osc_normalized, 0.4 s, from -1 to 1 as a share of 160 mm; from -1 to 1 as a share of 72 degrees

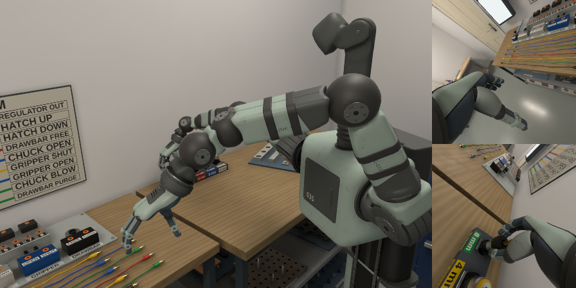R 379 -703 950, 0 0 -100, 98 18 0, 33, tips 13 15 105, 20 61 105, 5 60 105, -8 34 55. L 570 72 1155, 0 0 -100, -100 0 0, 81, tips 13 10 103, 18 -89 104, 3 -89 105, -11 -90 102. Base. Camera 644 696 1579, -30 -89 -35, -94 33 -3

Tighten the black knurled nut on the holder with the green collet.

[-0.004, 0.000, -0.006, 0.000, 0.005, -0.071, 0.73, 0.027, 0.213, -0.072, -0.013, -0.081, -0.029, -0.006, -0.076, -0.037, 0.000, 0.000, -0.013, 0.002, 0.000, -0.001, 0.000, 0.000, 0.000, -1.00, 0.000, 0.000, 0.000, 0.000, 0.000, 0.000, 0.000, 0.000, 0.000, 0.000, 0.000, 0.000, 0.000, 0.000, 0.000]
